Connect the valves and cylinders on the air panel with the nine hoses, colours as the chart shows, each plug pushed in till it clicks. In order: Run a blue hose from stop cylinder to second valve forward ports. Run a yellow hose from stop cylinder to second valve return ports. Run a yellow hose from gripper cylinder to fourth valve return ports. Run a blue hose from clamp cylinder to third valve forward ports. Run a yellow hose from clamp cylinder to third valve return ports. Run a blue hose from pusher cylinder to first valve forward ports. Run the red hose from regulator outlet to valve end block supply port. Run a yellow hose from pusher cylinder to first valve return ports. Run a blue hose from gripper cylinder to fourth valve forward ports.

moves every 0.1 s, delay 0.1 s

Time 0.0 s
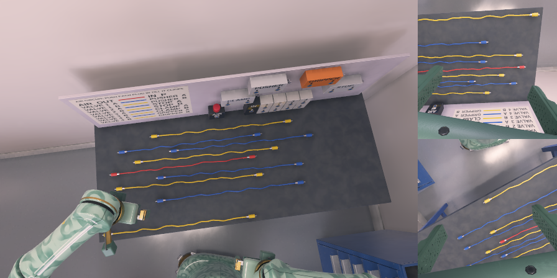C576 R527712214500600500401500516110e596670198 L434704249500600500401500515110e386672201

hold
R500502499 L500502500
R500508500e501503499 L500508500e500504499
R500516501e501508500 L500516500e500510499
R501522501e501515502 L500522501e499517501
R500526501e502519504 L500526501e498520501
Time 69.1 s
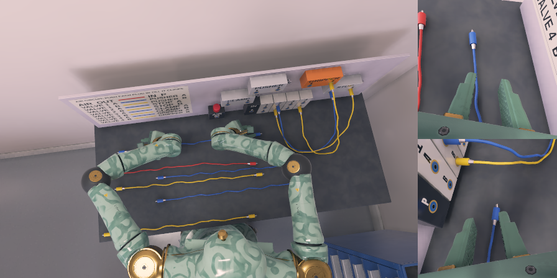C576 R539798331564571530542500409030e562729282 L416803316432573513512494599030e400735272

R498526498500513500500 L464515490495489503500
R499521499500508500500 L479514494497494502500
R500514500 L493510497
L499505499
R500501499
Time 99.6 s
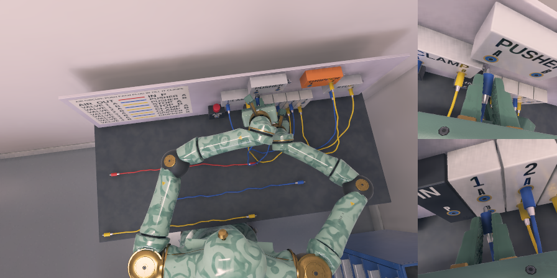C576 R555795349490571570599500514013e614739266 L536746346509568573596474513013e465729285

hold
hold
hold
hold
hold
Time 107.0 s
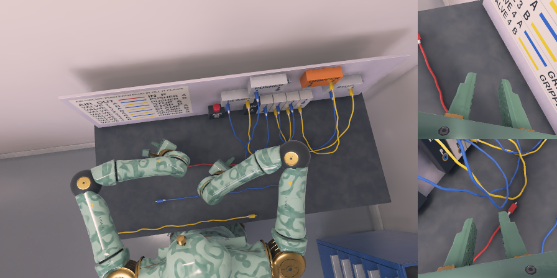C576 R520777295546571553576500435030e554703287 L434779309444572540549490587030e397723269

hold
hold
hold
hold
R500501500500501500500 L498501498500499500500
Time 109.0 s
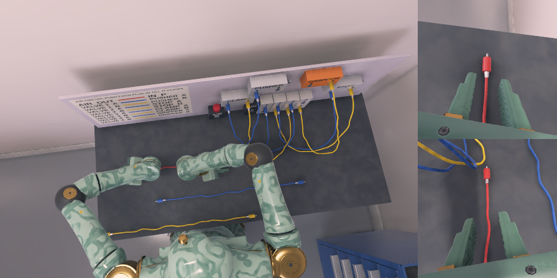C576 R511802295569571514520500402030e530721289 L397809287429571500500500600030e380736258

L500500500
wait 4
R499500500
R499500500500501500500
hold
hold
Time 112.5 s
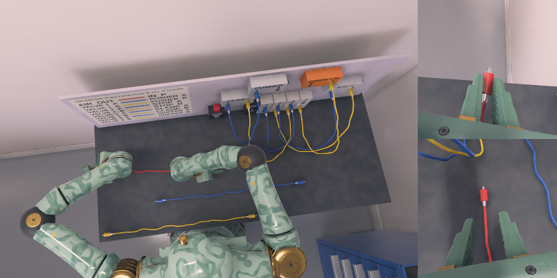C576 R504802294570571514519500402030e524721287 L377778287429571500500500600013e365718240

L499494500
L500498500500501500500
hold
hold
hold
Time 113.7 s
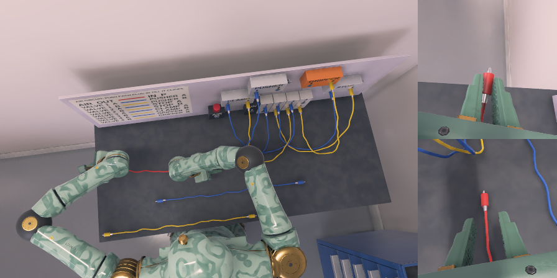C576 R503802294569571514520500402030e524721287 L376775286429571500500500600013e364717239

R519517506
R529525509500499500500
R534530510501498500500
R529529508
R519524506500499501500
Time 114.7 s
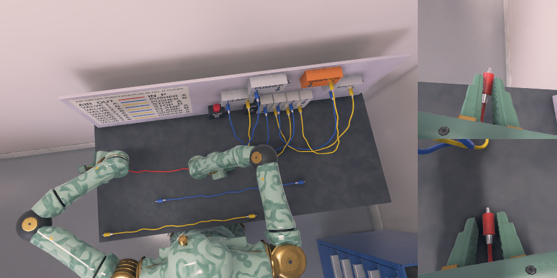C576 R520820299569571516522500403026e537735291 L376775286429571500500500600013e364717239

hold
hold
hold
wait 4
R500501500500500500490
R500501500500500500474
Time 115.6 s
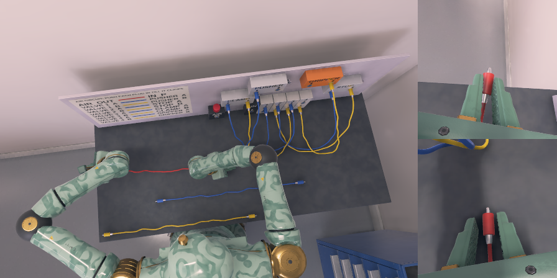C576 R520820299569571516522500403026e537735291 L376775286429571500500500600013e364717239

R500500500
hold
hold
hold
hold
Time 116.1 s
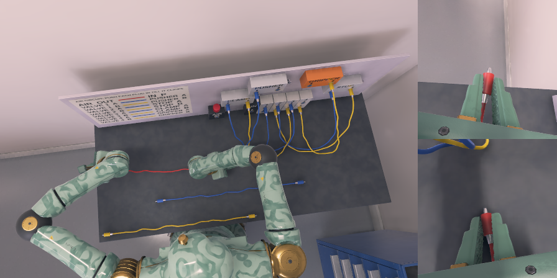C576 R520820299569571516523500403013e537734291 L376775286429571500500500600013e364717239

R500499499 L500498500
R499494499e503498500 L501493500
R500486498500499501500 L504488500e501494500
R505472492500495502500 L517487505501504500500e505495507
R510462485500492503500 L531490512501510499500e512494516
R516460480500489504500 L542500518502514499500e516499523
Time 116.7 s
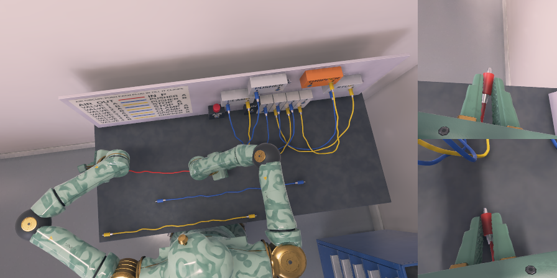C576 R521811297566573520528501404013e542725291 L381771288430571504505499600013e367714242

R521463479499486504500 L549510521503516498500
R524468487499485504500 L551514522502517497500
R526471497500485504500 L552514523503518497500
R528475510501484504500 L552513523503518497500
R529478522502484505500 L553512523503518497500e524523524
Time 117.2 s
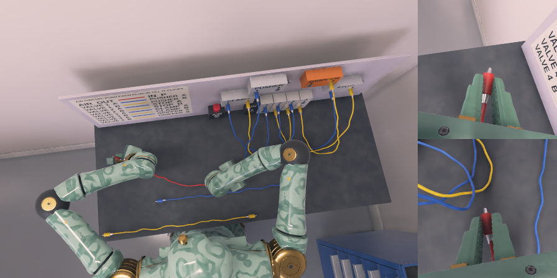C576 R531795290553578534550504413013e559712289 L405775299436572525532495595013e377718255

R530482533503484506500 L554510523503518497500e525525522
R530485539504483506500 L554510523503518497500e527525520
R527489540505483506500 L554510523503518497500e526527517
R524492538506483506500 L553510523504518497500
R520494537507483506500 L551511523504518497500
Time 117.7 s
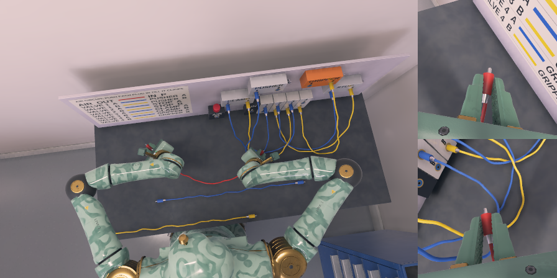C576 R547786307530580551573515433013e598719274 L434781311451573547560489579013e392730266

R516496537507482507500 L551511523503517497500
R512499535507482507500 L550511523503517497500
R509501532508483508500 L549512522504517497500
R505504529507483508500 L549513521504517497500
R500506526506483508500 L548514519503517497500
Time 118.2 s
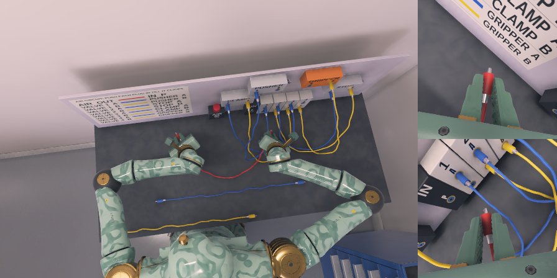C576 R556785327502575566587531462013e616728255 L462787324472572563581483556013e408743272

R494510522506483508500 L548516517503517497500
R488515518506482508500 L547518515503517497500
R480521513505482508500 L546520512503517497500
R473525511505483508500 L544522513503516497500
R471526516504486506500 L535524518502513498500
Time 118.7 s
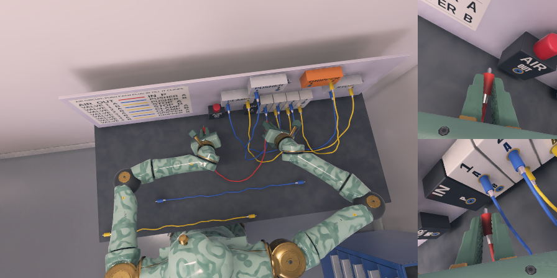C576 R552792338470566569589545496013e617732253 L489796333496570571593477528012e422751273

R473525520502490504500 L526523523502510498500
R481517517501494503500 L513517519501506499500
R490508511 L504508512501503499500
R495503504 L500502505
hold
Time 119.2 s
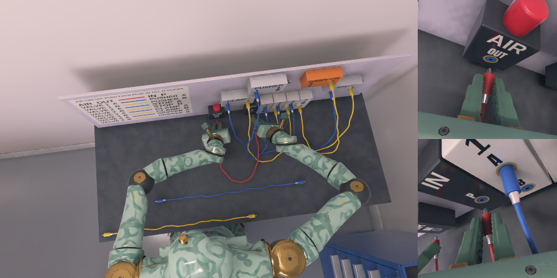C576 R542802347455560566585550512013e610737263 L501806342509568572596474513013e432754272

R499500500
hold
hold
R499499501 L499500501
R498499504499500500500 L499500503
R498499505 L499500504
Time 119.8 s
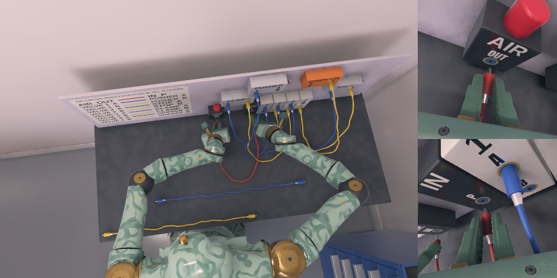C576 R541802348455560566585551512013e609737264 L501807343509568572596474513013e432755272

R498499505 L499500505
R498499505 L499500505
R499499505 L499499505
R499499505 L499499505
R499500507 L499500507
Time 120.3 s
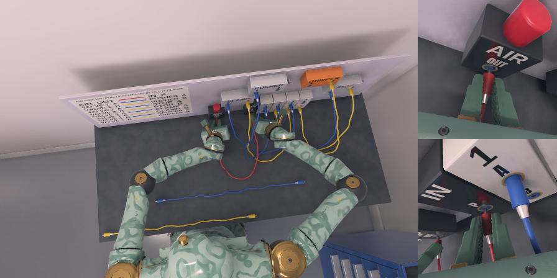C576 R541802350455561565585551511013e607736266 L500807345509568572596474513013e433754272

R498500507 L499500507
R498500509 L498500509
R498500510 L498500511
R498500511 L498500512
R498500511501501500500
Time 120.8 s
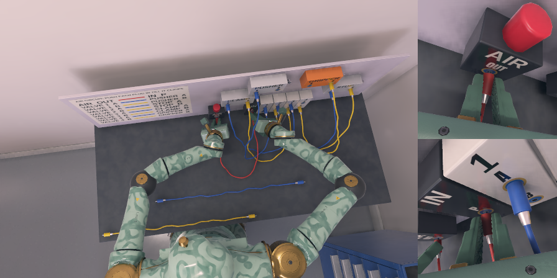C576 R540802352455562565585551511013e606734268 L500807346509569572596474513013e434754272

R498500507 L499500506
R499500503 L499500503
R499500500 L500500500
R499500499 L500500499
R499500499
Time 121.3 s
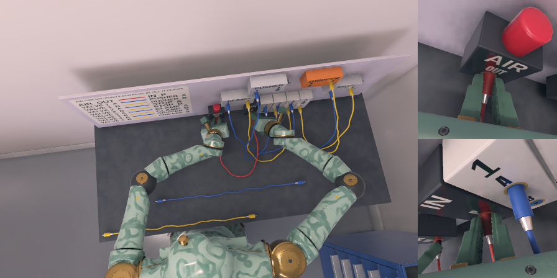C576 R540802353456561565586550511013e606735268 L500807347509569572596474513013e434754272

hold
hold
hold
R499500499500500500514 L500500499500500500514
hold
L500499499
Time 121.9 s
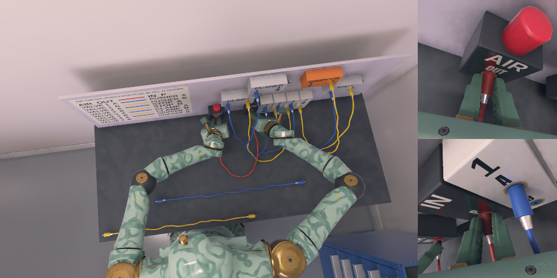C576 R540802353456561566586551511027e606736268 L500807347509568572596474513027e434754272

R502496496 L499496496
R506492492500500500503 L499491491500500500503
R513484483499502499500 L492486482500498501500e484492502
R521476473499506497500 L482482472500495501500
R524474468498510495500 L471485468499492502500
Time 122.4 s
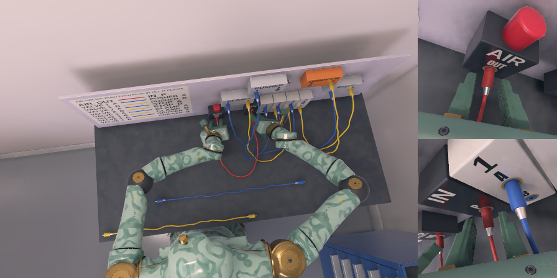C576 R543799349457562566586550509030e610734264 L499804343508568573596474514030e430753273

R524477468496514493500 L462492470498489503500
R521482471495516493500 L458499474498487503500
R517485473495517493500 L457502476499486503500
R512489473495518493500e500492499 L456502475499486503500
R506493474495518493500 L456502474498486503500
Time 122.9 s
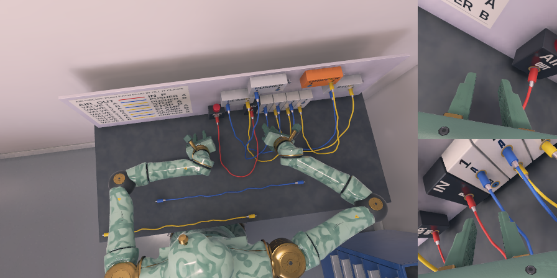C576 R555787332482570569590540483030e619730250 L479800328491570571592478533030e414753271

R501497475495518493500 L456502474498486503500e476500492
R497500475496518493500 L457501474498486503500
R492502474496518492500 L456501473498486503500
R488505474495518492500 L455502473498486503500
R486506474495518493500 L455502473497486503500
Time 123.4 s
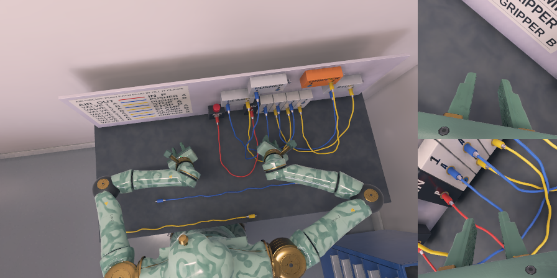C576 R554786318513576564583527451030e613726260 L455800313471571565582483555030e400754266

R486507473496518493500 L455501472497486503500
R486507471496517493500 L456501472498486503500
R486507470496516493500 L458502474498487503500
R490505475497513495500 L466501480498489502500
R495503482498509497500 L478501487498493501500
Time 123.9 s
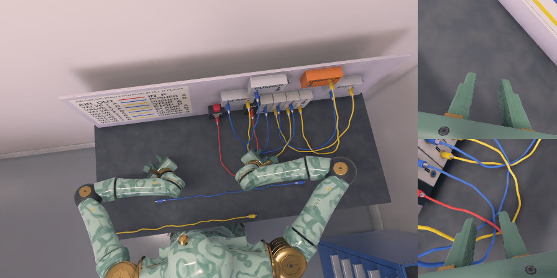C576 R547790303541577550566513426030e590720280 L431801299454571553567488574030e386751259

R498502490 L490500493499496501500
R500501496 L497500497
hold
R500499499
hold
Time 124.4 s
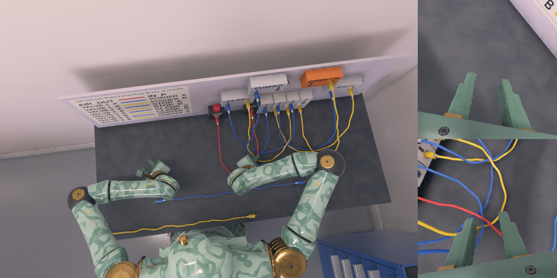C576 R545791298547576545560510421030e583717283 L425802296450571549561490578030e383749257

B497498503
B489493509
B479486516
R501499498501500500500 B471479523
R501499498 B465474528
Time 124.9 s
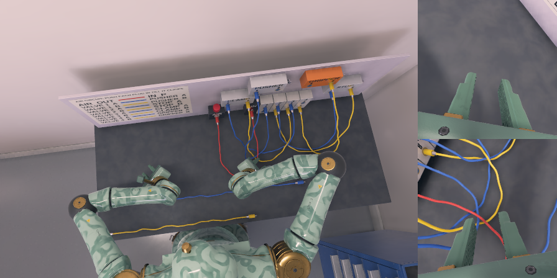C576 R546791294545576546563510423030e584717281 L426802287448571547558490581030e385749250

B461472531
B460472531
B464474528
B468477525
B477484518
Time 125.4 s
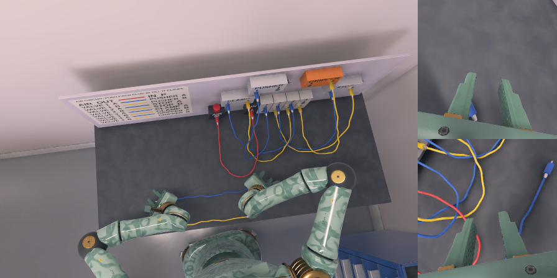C576 R551790281540576552571510430030e590717273 L433801261443571541549490587030e396749220

B487491510
hold
hold
hold
hold
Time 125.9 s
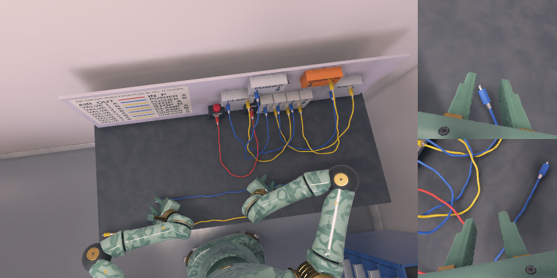C576 R552791279538576553573510432030e592717271 L435802256442571539547490588030e400749211

R496502495500502499500 L495500495500498500500
R491507490499506499500 L487502489499496500500
R482512479498511497500 L474504478498491501500e487485490
R475517467498515496500 L463504469497487501500e481482482
R474518458498518496500 L457505464497485501500
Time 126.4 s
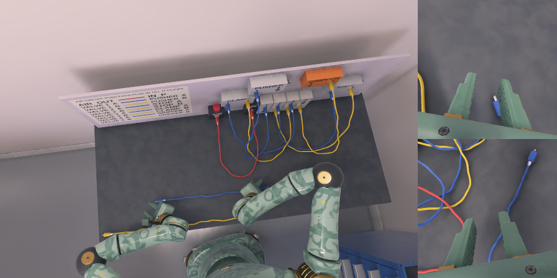C576 R547795272547575546564507424030e580716273 L427803249438571532538492592030e397747208

R476517453498519496500 L456506462497484501500
R477514452498519496500 L456503462496484502500
R477511453498519497500e449511486 L456501463496484502500
R478512456498517497500e460515487 L460503467497485501500
R482514463498514497500 L466507472498487501500
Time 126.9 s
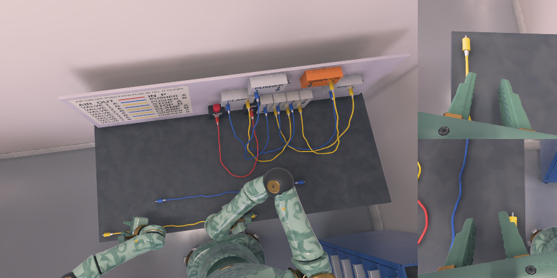C576 R533803248565572525534502406030e545719269 L403805229430571508510498599030e385742190

R489515477499509499500 L479510482498492501500
R496513491499504500500 L492511492
R500508499 L499506499
hold
hold
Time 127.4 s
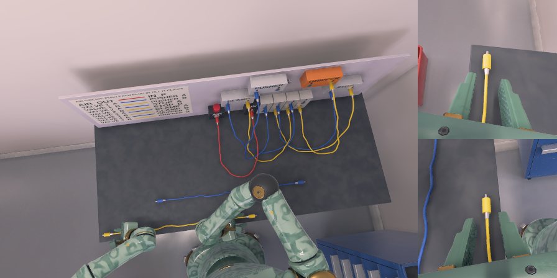C576 R528809240569571517524500403030e535726265 L395809223429571500500500600030e382743181

R500499499
hold
hold
hold
L501500500
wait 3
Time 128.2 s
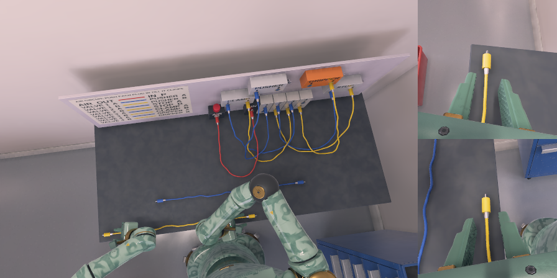C576 R528809240569571517524500403030e535726266 L395810223429571500500500600030e382743181

R511508504501500500496 L487507499500499500496
R523516507 L473515498
R525520507 L470519497
R520520506 L475519498501500500500
R512517504e511517504 L485515499
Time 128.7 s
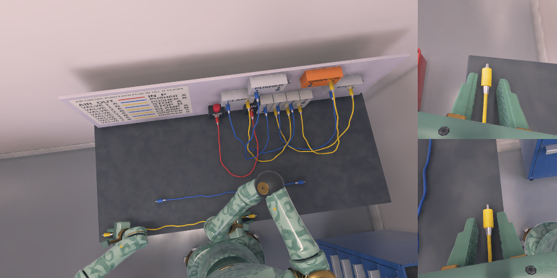C576 R537816242569571517524500403026e540730268 L385816223429571499499500600026e381744176

R504511501 L495511499
R501505500 L500506499500500500500
hold
hold
R500500499500500500490 L501500500500500500490
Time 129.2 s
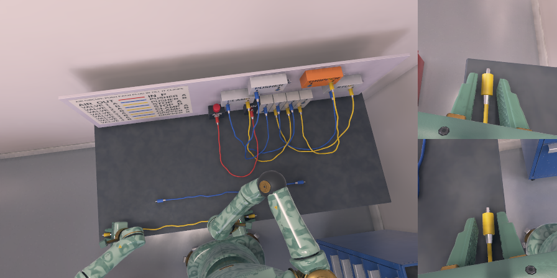C576 R539820243569571517524501403026e543735269 L382820223429571499499500600026e381746175

R500499499500500500474 L501499500500500500474
L500499499
hold
hold
R500498500 L500498500
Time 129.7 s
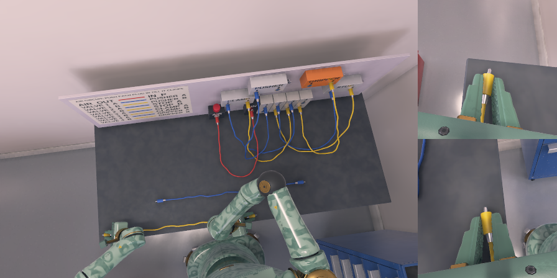C576 R539820243569571517524501403013e543735269 L382820223429571499499500600013e381746174

R499491500 L501491500
R498483501 L504482501500501500500
R494473506501495501500 L512470508500504500500
R489465512503489502500 L520461518499508500500
R486464517504485503500e499468497 L526458525499511500500
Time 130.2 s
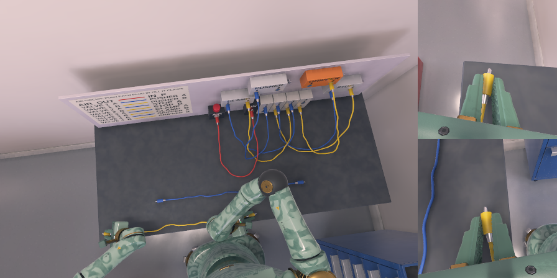C576 R537811245567571522529502404013e543728269 L386810225429571503503500600013e380743174

R484467520504484503500 L529460528499513500500
R483471523504483504500 L531462530499514501500
R482474525504483504500 L532465531499514501500
R481476528504483504500 L533466533500514500500
R479479530504482505500e516492503 L535468533500514500500
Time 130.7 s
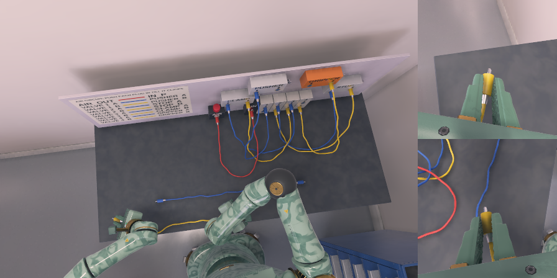C576 R528794257551573545557511418013e545712268 L403789241432571519529501596013e383736187

R478481532504482505500e522499507 L537471533500514500500
R478484533504483505500e523506508 L537472534500514499500
R476486535504483505500e524512509 L538474534500514499500
R475487535504483505500e525516509 L538474533501514500500
R477489533504484506500e525521508 L536476531501513500500
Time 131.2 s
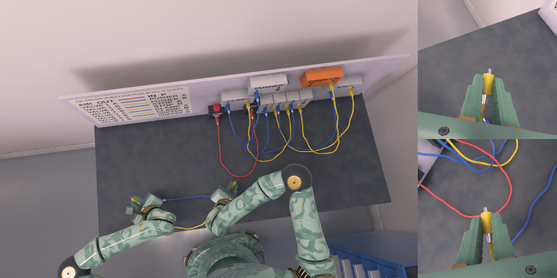C576 R515785276527573563579521442013e556712271 L423774260440571536553502585013e392729204

R480490529503486506500e525522507 L533477528501511499500
R486493521502490504500e519518505 L524484520501508499500
R492496511502494502500 L513490512500505500500
R496498504501497501500 L505495505
hold
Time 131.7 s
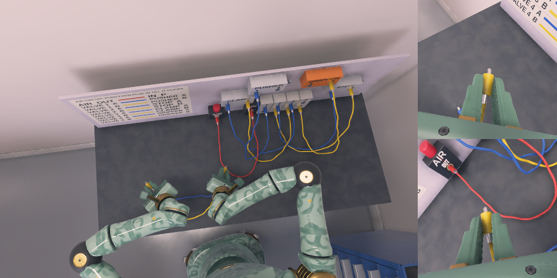C576 R507781288509571569587529459013e567721274 L436765271446571545565501576013e401726215

hold
L500500499
hold
hold
R500500499 L500500499
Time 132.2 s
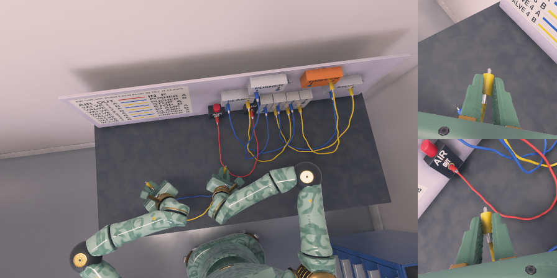C576 R507781288509571569587529459013e567722274 L436765271446571545565501576013e401726215

R500501499 L500500498
hold
hold
L500499500
hold
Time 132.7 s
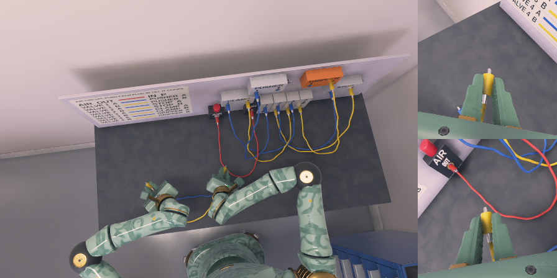C576 R507781288509572569587529459013e567722274 L436765271446571545565501576013e401726215

hold
hold
hold
B500496499
B501487494
B502474487
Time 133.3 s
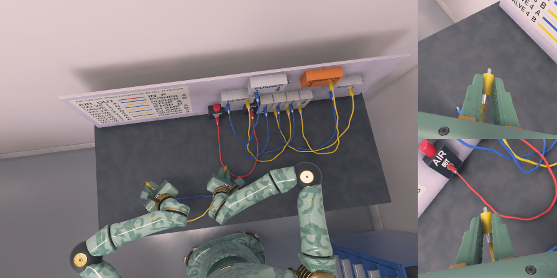C576 R509781288510571569587528459013e568722274 L437765271447571546566501575013e401726215

B503461481
B504451476
B505445473
B505441472
B504442472
